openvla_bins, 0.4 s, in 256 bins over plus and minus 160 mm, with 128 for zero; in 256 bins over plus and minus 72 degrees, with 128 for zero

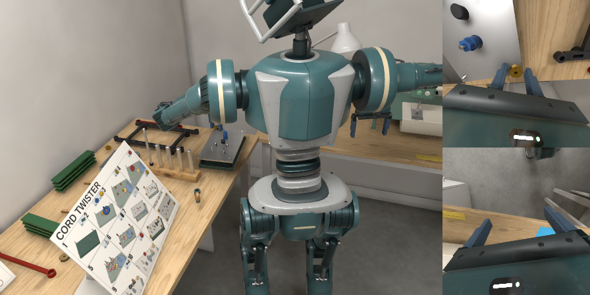R 561 -56 1391, 7 83 55, -100 8 2, 110. L -21 -92 1607, 8 83 55, -77 -29 56, 36. Base. Camera 869, -7 -83 -55

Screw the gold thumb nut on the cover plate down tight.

128 128 128 128 128 128 255 128 128 127 125 92 104 84 128 128 128
